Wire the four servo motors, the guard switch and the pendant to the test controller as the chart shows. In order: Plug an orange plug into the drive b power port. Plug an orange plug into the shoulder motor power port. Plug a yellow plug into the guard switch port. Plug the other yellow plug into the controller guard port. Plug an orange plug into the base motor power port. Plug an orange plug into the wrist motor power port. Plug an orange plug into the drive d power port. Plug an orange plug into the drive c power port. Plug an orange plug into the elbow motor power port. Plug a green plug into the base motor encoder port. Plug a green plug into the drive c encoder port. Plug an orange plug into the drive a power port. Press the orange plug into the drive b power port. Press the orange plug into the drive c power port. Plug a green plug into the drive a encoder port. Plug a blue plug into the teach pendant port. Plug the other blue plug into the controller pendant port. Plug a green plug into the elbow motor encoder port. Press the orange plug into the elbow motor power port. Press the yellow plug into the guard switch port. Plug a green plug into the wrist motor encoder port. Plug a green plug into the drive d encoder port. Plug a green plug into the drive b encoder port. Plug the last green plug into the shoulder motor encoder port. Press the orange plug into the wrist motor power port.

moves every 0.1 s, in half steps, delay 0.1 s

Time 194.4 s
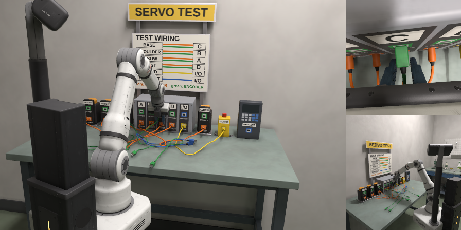C515 R488616650508590544598500482026e462522544

R502512505
hold
hold
hold
R500500500501500498474
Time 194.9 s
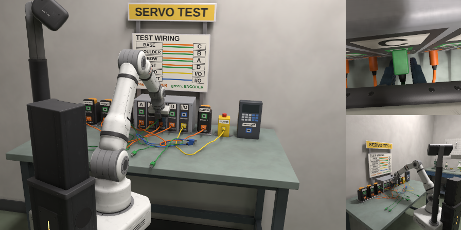C515 R489618651508589544598500482026e462522545

hold
R498500499500500500500
hold
hold
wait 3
R501500503498498499500
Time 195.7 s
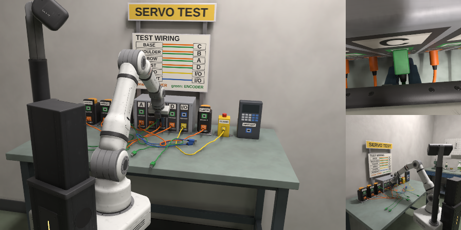C515 R489618651508589544598500482014e462522545

R502498505496496500500
R503498510496496500500
R503500514
R504500517
hold
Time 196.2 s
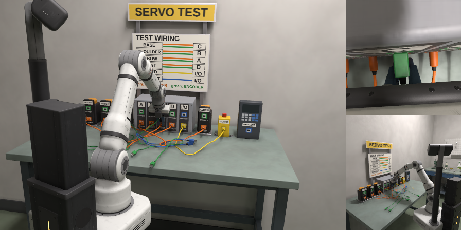C515 R489618652507591541599500484014e463523546

R504500512
R502500505504500500500
R501500503
hold
hold
